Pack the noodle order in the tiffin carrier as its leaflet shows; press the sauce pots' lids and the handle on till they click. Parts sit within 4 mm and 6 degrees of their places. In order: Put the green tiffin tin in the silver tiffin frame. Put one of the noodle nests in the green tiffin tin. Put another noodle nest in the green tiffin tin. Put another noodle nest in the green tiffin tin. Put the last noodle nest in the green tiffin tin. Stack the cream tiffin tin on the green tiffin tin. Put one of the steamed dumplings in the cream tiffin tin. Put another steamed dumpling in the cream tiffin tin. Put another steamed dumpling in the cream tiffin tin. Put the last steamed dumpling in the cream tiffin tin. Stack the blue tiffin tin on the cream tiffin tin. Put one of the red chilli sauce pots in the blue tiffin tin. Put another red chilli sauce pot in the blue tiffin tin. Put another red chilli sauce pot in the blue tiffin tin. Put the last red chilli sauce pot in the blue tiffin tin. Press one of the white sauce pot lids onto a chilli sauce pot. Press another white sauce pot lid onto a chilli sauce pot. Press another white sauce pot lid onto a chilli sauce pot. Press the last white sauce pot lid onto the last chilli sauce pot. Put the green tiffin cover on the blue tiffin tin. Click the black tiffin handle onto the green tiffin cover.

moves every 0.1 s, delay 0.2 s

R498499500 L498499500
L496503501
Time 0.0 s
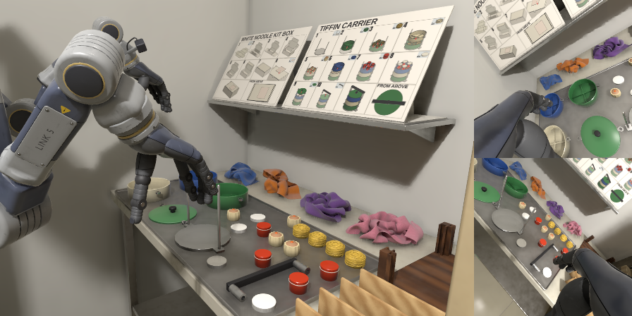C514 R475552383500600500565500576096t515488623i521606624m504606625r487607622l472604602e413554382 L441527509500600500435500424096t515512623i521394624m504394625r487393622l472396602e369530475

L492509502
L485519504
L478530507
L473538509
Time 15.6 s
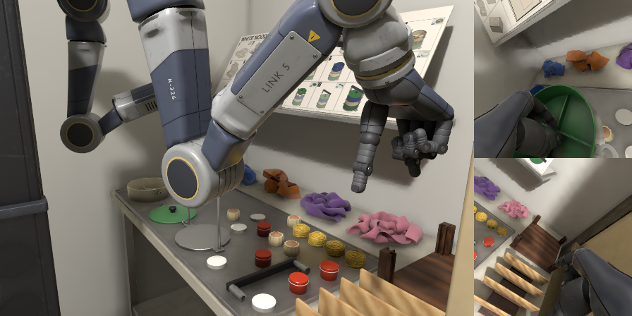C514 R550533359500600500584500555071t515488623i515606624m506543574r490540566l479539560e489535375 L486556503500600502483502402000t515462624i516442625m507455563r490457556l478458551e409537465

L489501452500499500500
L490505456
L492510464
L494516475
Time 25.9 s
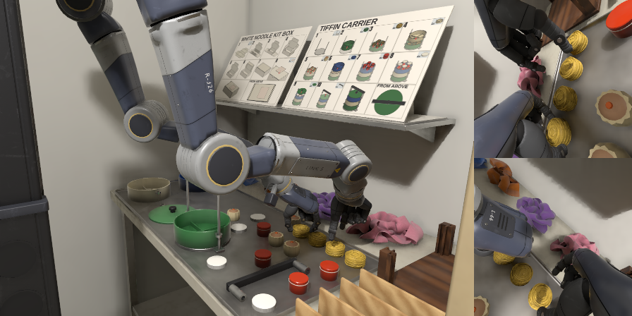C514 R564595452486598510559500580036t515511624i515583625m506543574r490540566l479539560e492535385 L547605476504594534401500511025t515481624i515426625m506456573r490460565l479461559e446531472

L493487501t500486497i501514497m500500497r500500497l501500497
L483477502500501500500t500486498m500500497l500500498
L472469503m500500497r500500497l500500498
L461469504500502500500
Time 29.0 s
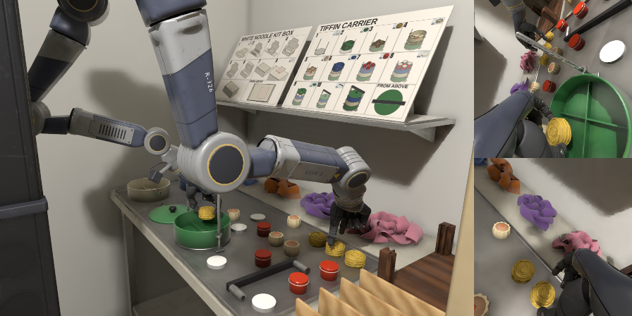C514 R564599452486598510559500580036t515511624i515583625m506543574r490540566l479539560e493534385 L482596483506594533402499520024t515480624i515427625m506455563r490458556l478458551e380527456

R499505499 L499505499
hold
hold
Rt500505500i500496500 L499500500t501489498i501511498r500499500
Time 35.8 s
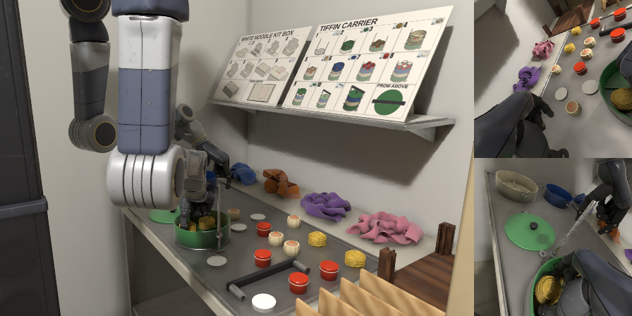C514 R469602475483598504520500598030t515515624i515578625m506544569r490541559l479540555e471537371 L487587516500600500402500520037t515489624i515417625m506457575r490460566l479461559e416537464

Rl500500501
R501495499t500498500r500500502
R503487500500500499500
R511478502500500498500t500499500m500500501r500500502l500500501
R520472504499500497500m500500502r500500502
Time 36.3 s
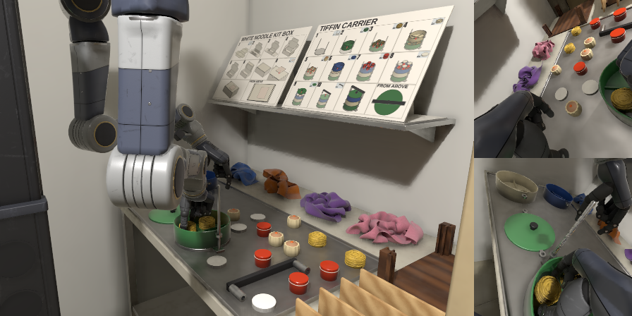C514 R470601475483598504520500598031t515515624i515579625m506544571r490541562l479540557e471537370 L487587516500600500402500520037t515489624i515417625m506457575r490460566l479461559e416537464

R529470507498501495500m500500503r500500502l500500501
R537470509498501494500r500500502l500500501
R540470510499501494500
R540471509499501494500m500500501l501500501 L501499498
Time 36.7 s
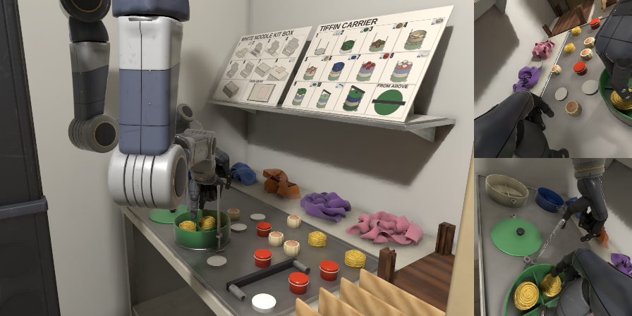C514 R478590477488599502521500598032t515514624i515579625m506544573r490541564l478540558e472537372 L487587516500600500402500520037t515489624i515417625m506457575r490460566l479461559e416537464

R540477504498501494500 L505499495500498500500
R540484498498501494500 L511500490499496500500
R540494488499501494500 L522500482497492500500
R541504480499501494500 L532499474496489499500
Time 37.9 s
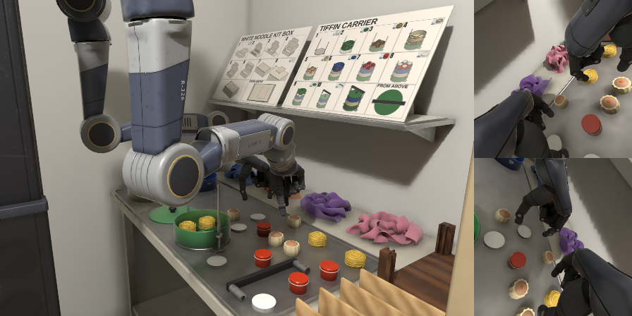C514 R535584461515599495526501597032t515514624i515579625m506544574r490541566l479540559e475537378 L520587491505599488402502483037t515489624i515417625m506457575r490460566l479461559e420537466

R541512474498501494500 L539508469495486498500
R540512474498501494500 L539509469495487499500
R539511475499501494500 L537509470496487499500
R535510477499501494500 L534508473496488499500
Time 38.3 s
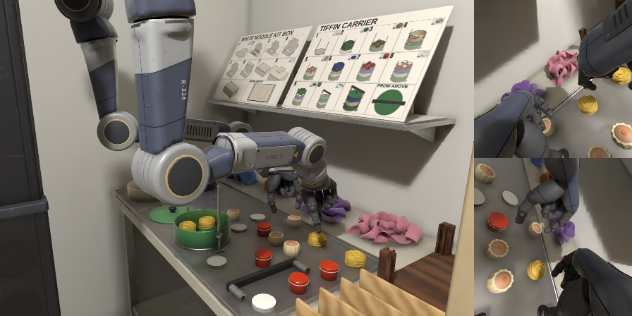C514 R554590450524597493527501596032t515514624i515579625m506544574r490541566l479540559e477537380 L538591477509598483407502462037t515489624i515417625m506457575r490460566l479461559e432536466

R525507483499501495500 L524505480497491499500
R514504490499501497500 L514502488498494499500
R506501496 L505501495
R500499499
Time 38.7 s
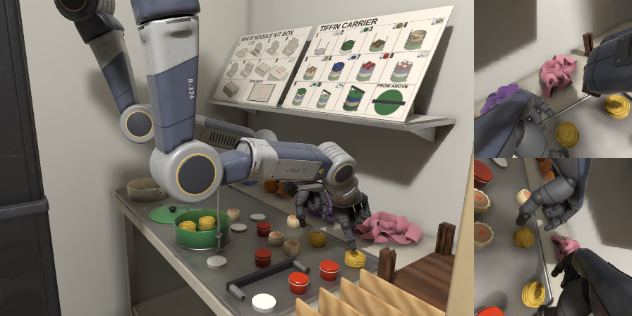C514 R570595440532594491528500596032t515514624i515579625m506544574r490541566l479540559e482537382 L554594466513597479415500448037t515489624i515417625m506457575r490460566l479461559e446531462

hold
hold
hold
hold
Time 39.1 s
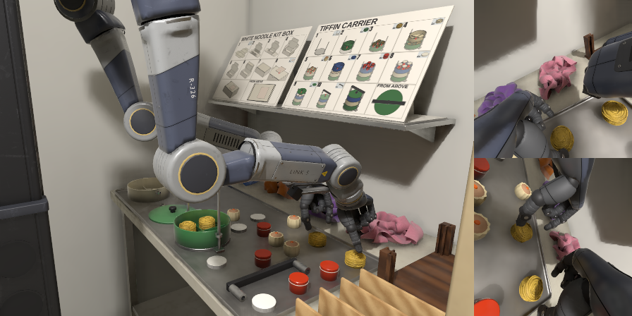C514 R572595439533594490529500596032t515514624i515579625m506544574r490541566l479540559e483537382 L555595464514597478416500445037t515489624i515417625m506457575r490460566l479461559e448530461

R499499501 L499499501
R498499502
L498499501
hold
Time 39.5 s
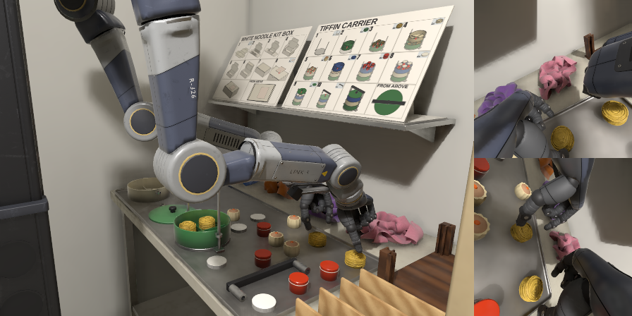C514 R572595439533594490529500596032t515514624i515579625m506544574r490541566l479540559e483537382 L556595464514597478416500445037t515489624i515417625m506457575r490460566l479461559e448530461

hold
hold
L499504500
L499510500
L498516500
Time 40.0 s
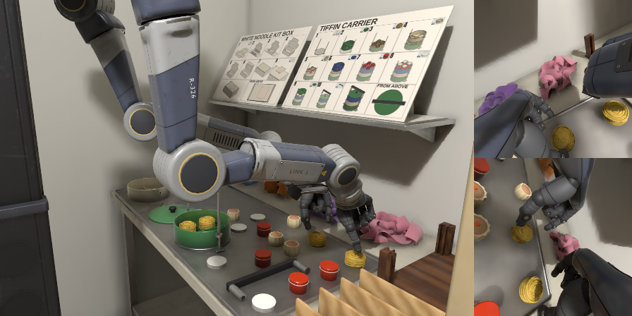C514 R572595439533594490529500596032t515514624i515579625m506544574r490541566l479540559e483537382 L555595465514597478416500445037t515489624i515417625m506457575r490460566l479461559e448530461

L498519500
L499516501
L499510501
L499504500
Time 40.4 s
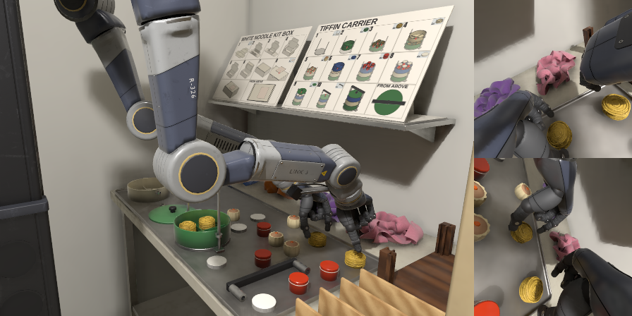C514 R572595439533594490529500596032t515514624i515579625m506544574r490541566l479540559e483537382 L555602465514597478416500446037t515489624i515417625m506457575r490460566l479461559e450529461

hold
hold
Lt500495500i500504500
L498500500t500494500i500505500
Li500505500
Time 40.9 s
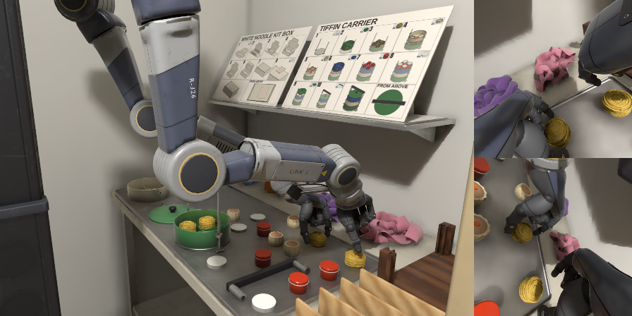C514 R572595439533594490529500596032t515514624i515579625m506544574r490541566l479540559e483537382 L555605465514597478416500445037t515489624i515417625m506457575r490460566l479461559e452528462

L499500500t500496500i500505500
Lt500497500i500505500
Lt500497500i500505500
Lt500501500i500501500
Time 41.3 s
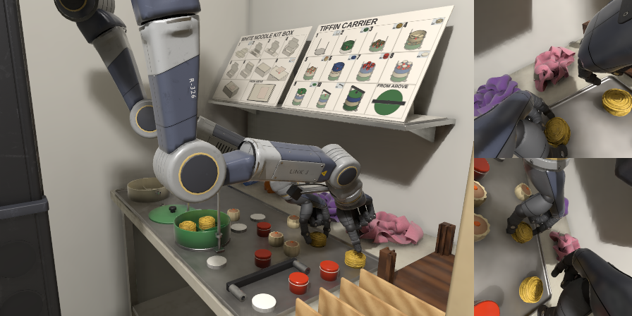C514 R572595439533594490529500596032t515514624i515579625m506544574r490541566l479540559e483537382 L555605465514597478416500446028t515483624i515423625m506457575r490460566l479461559e452528462

Lt501495499i501505499m500500499r500500499
Lt501489498i501510498m500500497r500500497l500500497
Lt501485497i501514497l501500497
L498493500m500500497r500500497
L498485501t501486498i502514498m500500497r500500497l501499498
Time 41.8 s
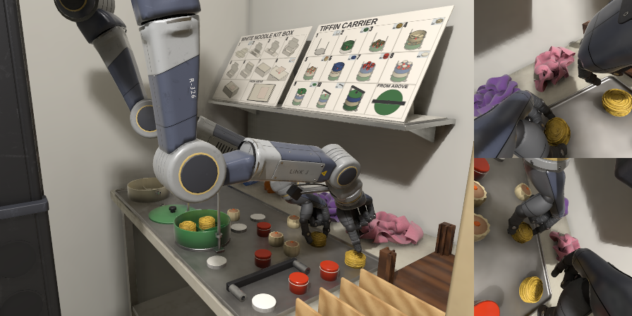C514 R572595439533594490529500596032t515514624i515579625m506544574r490541566l479540559e483537382 L555605465514597478416500445024t515481624i515426625m506456573r490460564l479461558e452528462

L497476501m500500497l500500498
L493469503500501500500m500500497r500500497l500500498
L481472508500505500500i501514497m500500497r500500497l500500498
L468481513500509500500
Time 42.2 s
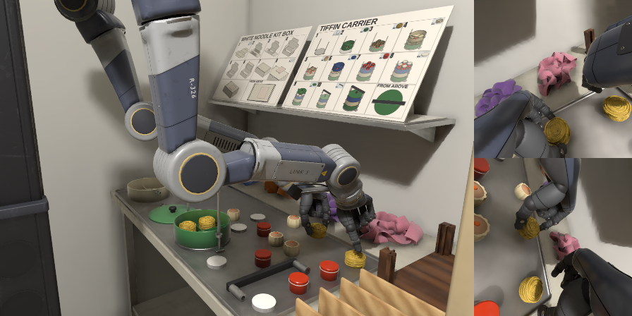C514 R572595439533594490529500596032t515514624i515579625m506544574r490541566l479540559e483537382 L555597465514597478416500446024t515480624i515427626m507456569r491460561l479460555e449530462

L457489518500512500500m500500497r499499498l500499498
L451493520500514500500
L450495521500515500500
L450496520499515500500m500499498r500499499l500499499
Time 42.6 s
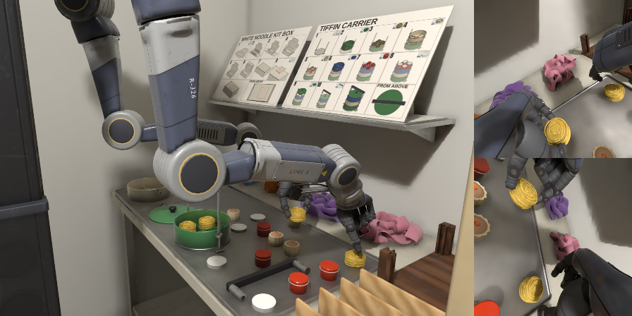C514 R572595439533594490529500596032t515514624i515579625m506544574r490541566l479540559e483537382 L539589471511597477409500458024t515481624i515427625m507456565r490459558l479459553e434535465

L450497514499515500500
L450498506500514500500
R499499499 L450500495500514501500t500485497r500499499l500500499
L450502485500515501500
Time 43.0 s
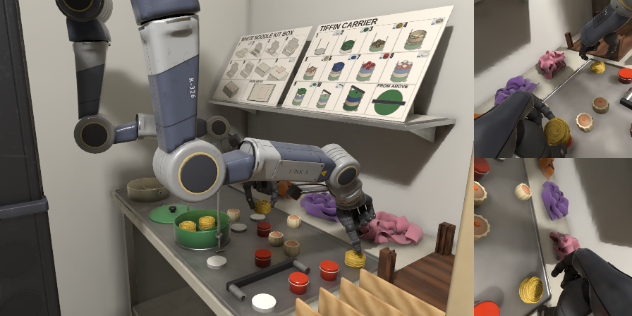C514 R572595440533594490529500596032t515514624i515579625m506544574r490541566l479540559e483537382 L514588478505597475402501482024t515481624i515427625m507455563r490458557l478458552e412537465

L451503479500515500500
L451504477500514500500e460490500
L453504477499513501500e461488503
L457503479499513501500
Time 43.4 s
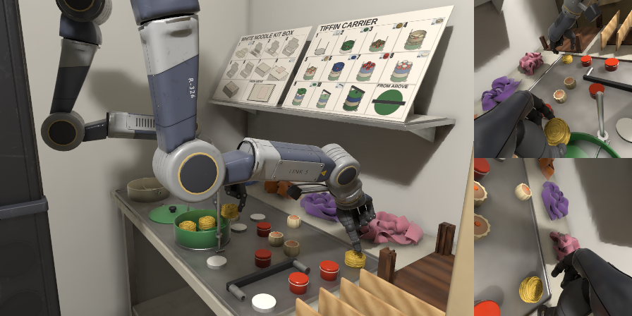C514 R572595439533594490529500596032t515514624i515579625m506544574r490541566l479540559e483537382 L492589470499597475400501505024t515480624i515427625m507455563r490458556l478458551e393534463

L468502484500510500500
L480501490500506500500
L490500495
hold
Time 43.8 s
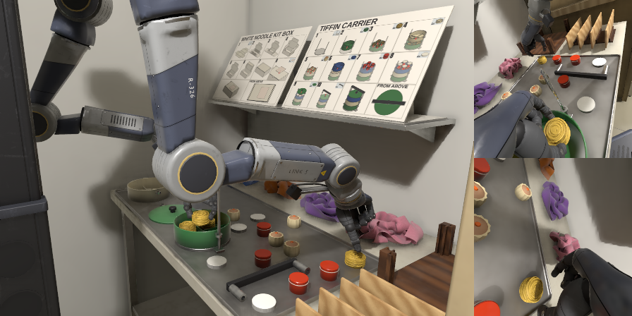C514 R572595439533594490529500596032t515514624i515579625m506544574r490541566l479540559e483537382 L479590463496597475402500519024t515480624i515427625m507455563r490458556l478458551e383529464

hold
hold
hold
hold
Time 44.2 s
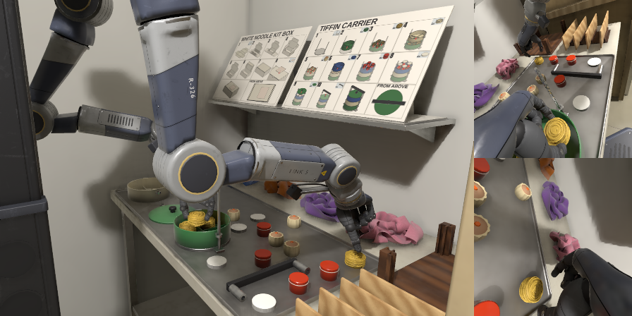C514 R572595439533594490529500596032t515514624i515579625m506544574r490541566l479540559e483537382 L477590463495597475402500520024t515480624i515427625m507455563r490458556l478458551e381529464

L499500499
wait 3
R499504500t500497500i500504500 L500506499
R499510500 L500514499
R499516500 L500521499
R499519500 L500525500
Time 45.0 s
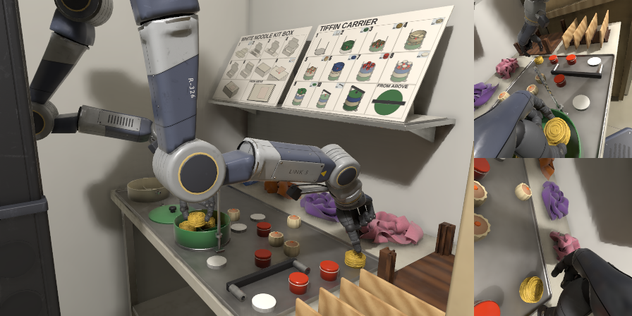C514 R572596439533594490529500596033t515513624i515580625m506544574r490541566l479540559e483537382 L477591462495597475402500520024t515480624i515427625m507455563r490458556l478458551e381529464

R499516500 L500520500500500500500
R499510499 L500511500
R498505499 L499505500
hold
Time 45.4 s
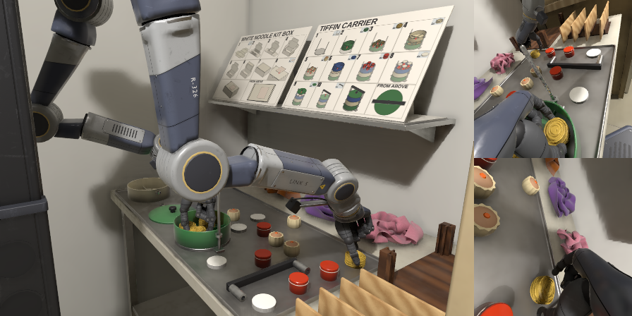C514 R572604440533594490529500596037t515511624i515582625m506544574r490541566l479540559e485536383 L478601462495597475402500520024t515480624i515427625m507455563r490458556l478458551e384530464

hold
hold
R500500500t500505500i500496500 Lt501489498i502511498
Rt500506500i500495500 L499500499t500496500i500504500
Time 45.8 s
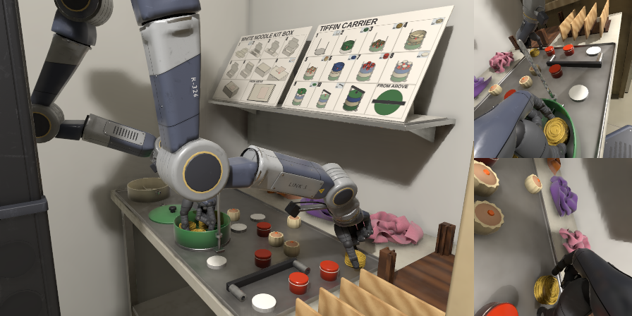C514 R571605439533594490529500596037t515511624i515582625m506544574r490541566l479540559e485536382 L478602462495597475402500520024t515480624i515427625m507455563r490458556l478458551e384530464

Ri500495500 Lt500501500i500499500
Rt500504500i500495500 Lt500502500i500498500
Rt500503500i500495500 Lt500503500i500497500
Rt500503500i500495500 L499499500t500504500i500496500
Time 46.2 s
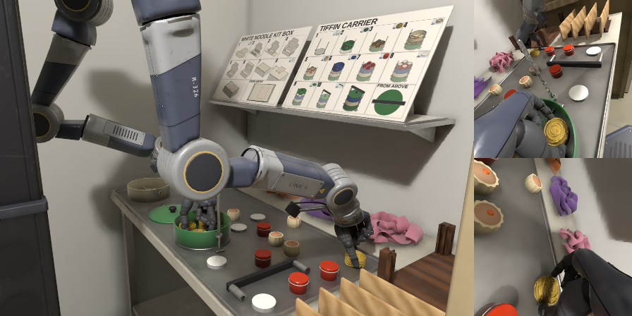C514 R571605440533594490529500596029t515516624i515577625m506544574r490541566l479540559e485536383 L478602462495597475402500520027t514482624i515425626m507455563r490458556l478458551e384530464

Rt500499500i500501500 L499493500m500501505r500500503l501501504
Rt500504499i500496499m500500499 L499484500m500502507r500501504l500501503
Rt501510498i501490498m500500497r500500497l500500498 L499472500m500501507r500500505l501502506
Rt501514498i501486498 L497462503500498500500m500500506r500500504l500501503
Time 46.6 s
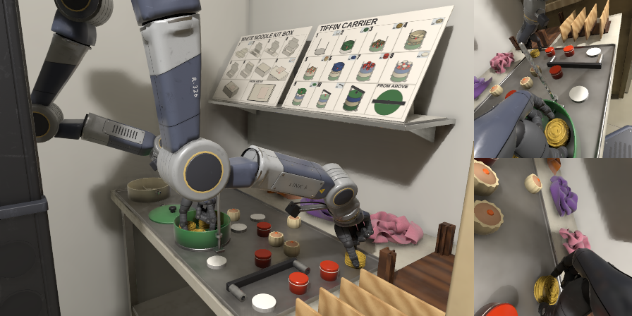C514 R571605440533594490529500596027t515517624i515575625m506544574r490541566l479540559e485536383 L477600463495597475402500520032t514486624i515421626m507456566r490458558l478459553e384530464

R499494500m500500497r500500497l500500497 L493458511501494501500t501500500r500500503l500500503
R498486501t501514498i502486497m500500497r500500497 L488458519502490501500r500500502l500500502
R492476505m500500497l501501498 L484459525502486502500m500500501r500500502
R485470512500499500500m500500497r500500497l501501498 L481460530502483502500
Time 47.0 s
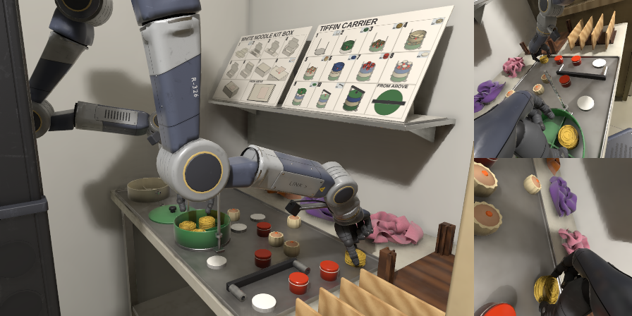C514 R571603440533594490529500596024t515519624i515573625m506544571r490541562l479540556e485536383 L476583466496597476401499513032t515486624i515421626m507457573r490458563l478460557e379528463

R477469521m500500497l500501498 L480462532503482502500r500501501l501500501
R469471527500499500500m500500497r500500497l500500498 L480465533503482502500r500501501
R465473531500498500500 L480475535503482502500
R465473532m500500497r499501498l500500498 L479487536503483502500r500501501
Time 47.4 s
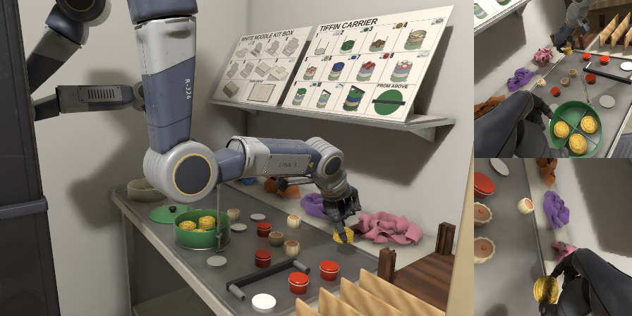C514 R562589448533594491528500596024t515519624i516573625m506544566r490541559l479541553e479537381 L466564482500598480401496483032t515486624i515421626m507457574r490459565l479461559e372522455

R465473532500499500500 L477503539503483502500
R464474531500499500500 L475515541502482502500
R463477529500499500500m500501499r500501499l500501499 L475519543503482502500
R462482526500498500500 L475520543504482502500
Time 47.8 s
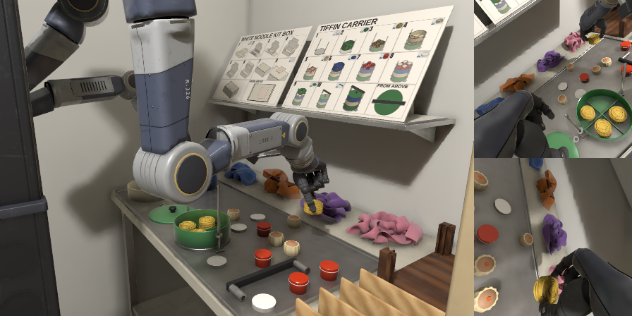C514 R548579461533594491526500597024t515519624i516572625m506544563r490541557l478541552e478537380 L458563497502599483408495460032t515486624i515421626m507457574r490460566l479461559e372521450

R458494517 L475521542503482502500e509505497
R454506508500499501500 L474520542503482502500
R451514502 L475520542504482502500
R450519499501498500500 L475520542504482502500
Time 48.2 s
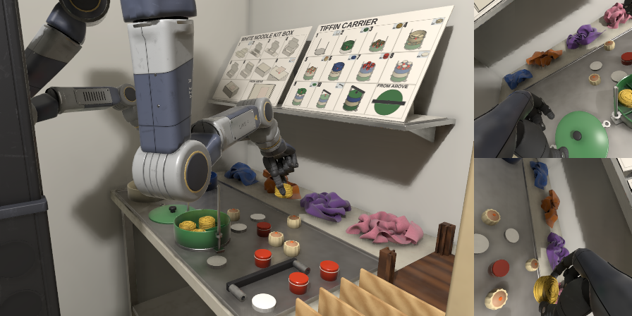C514 R530574471533594491524500597024t515519624i516572625m506545563r490542556l478542551e478537380 L447572517503599487423494436032t515486624i515421626m507457574r490460566l479461559e376523447

R450521498 L475520542504482502500
R450521498500499500500 L475520542504482503500
R452520498500499500500 L476520542503482503500
R456518499500498500500 L477520542503482502500
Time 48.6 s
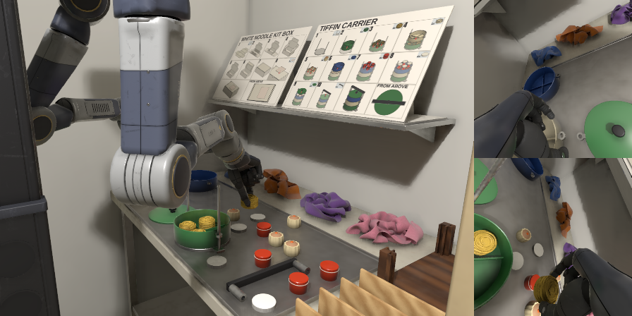C514 R508582471534594493522500598024t515519624i516572625m506545563r490542556l478542551e472537373 L436581536503600493444496417032t515486624i515421626m507457574r490460566l479461559e385528448

R467514499 L479522538504483502500
R479509499 L482522531504485502500
R490504498 L489518520503488502500
L495513509502492502500
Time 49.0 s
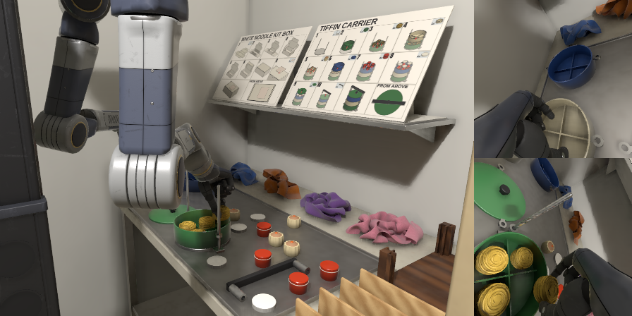C514 R490590471534594493520500598024t515519624i516572625m506545563r490542556l478542551e472537370 L425593556501600498471499404032t515486624i515421626m507457574r490460566l479461559e405536456

L498507502
hold
hold
hold
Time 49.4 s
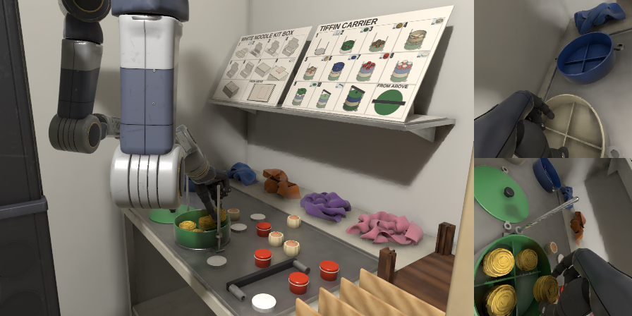C514 R489590471534594493520500598024t515519624i516572625m506545563r490542556l478542551e472537370 L423597559500600499477499403032t515486624i515421626m507457574r490460566l479461559e408536457

hold
hold
hold
R500500498 L500498499
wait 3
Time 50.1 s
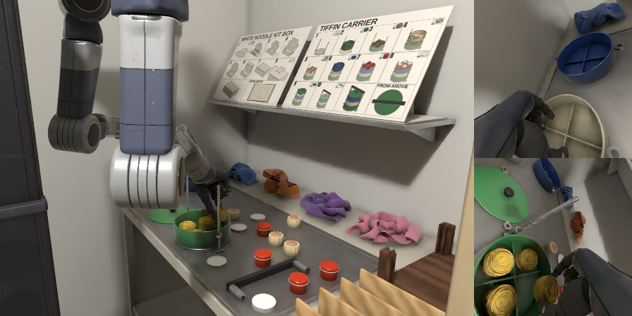C514 R489590471534594493520500598024t515519624i516572625m506545563r490542556l478542551e472537370 L423596559500600500477500403032t515486624i515421626m507457574r490460566l479461559e408536457

R500505499 L500500499t500491500i500509500
R500513500 L500502498t500488500i500512500
R500520500 L499503498500499500500t500497500i501503500
R500524500 L499504499t500493499i501507499m500500499r500500499l500500499
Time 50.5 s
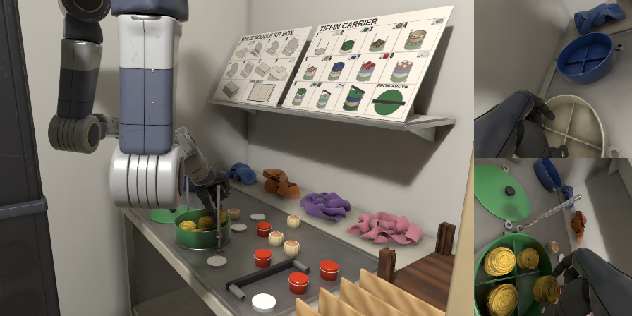C514 R490592471534594493520500598024t515519624i516572625m506545563r490542556l478542551e471537370 L424597559500600500477500403025t515482625i515426626m507457574r490460566l479461559e408536457

R500519499 L500504499t500499500i500502500m500500501r500500501l500500501
R499511499 L500504499t500495499i500507499m500499500r500500499l500501500
R499504499 L499505498501499500500t500499500i499500500m500500501r500500501l500500501
L499506499t500497499i500504499r499500500
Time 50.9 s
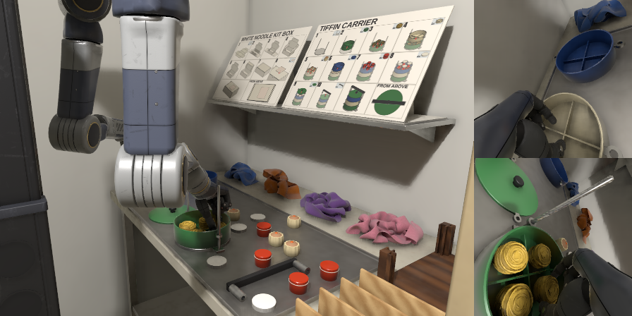C514 R490601471534594493520500598024t515519624i516572625m506545563r490542556l478542551e473537372 L423599559500600500478499402016t515475624i515432625m507457574r490460566l479461559e408536457

L499509499t500492498i501508498m500500498r500500498l500499498
L500512499t500499500i500501500m499500500r500499500l501500500
R500500499 L500512499t500497500i500502500m500500499r500500499l500500499
L500509499t500504502i499494502m500500502r500500501l500501501
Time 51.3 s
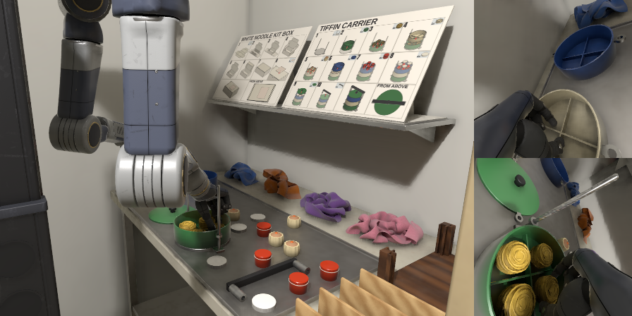C514 R490602471534594493520500598024t515519624i516572625m506545563r490542556l478542551e473537372 L423602559500600500479500402007t515470623i516439624m507457573r490460565l479460558e408536457

L499505498t500503501
Lr500500501
L499499499i500499500
hold
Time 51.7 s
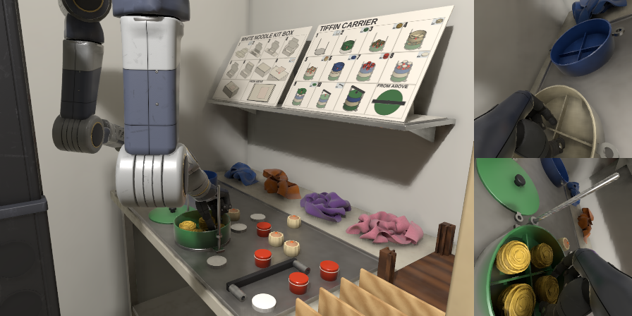C514 R490602471534594493520500598024t515519624i516572625m506545563r490542556l478542551e473537372 L423606558500600500479500402013t515473624i515433626m506457575r490460566l479461559e409536458

Rt501511498i500490498r500501500 L500499499t500495500i501506500
Rt500504500i500497500
Rt500499500i500501500r500499500 Lt500495500i500507500
Rt500498500i501502500r500499500 Lt500496500i500507500
Rt500497500i501503500 Lt500496500i501507500
